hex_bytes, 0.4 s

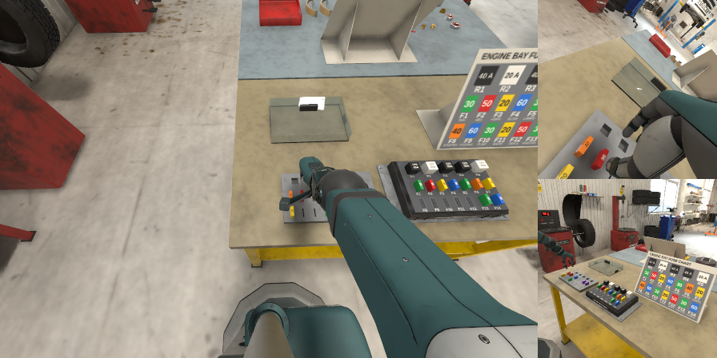R 94 512 251, 0 100 0, -3 0 100, 20, tips 15 23 124, 15 72 125, 6 43 74. Base. Head 88 62. Camera 613, 0 88 47, 100 0 0

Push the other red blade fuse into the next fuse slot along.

7D8809940800800800CC6800800800800800800800800800807800800800800
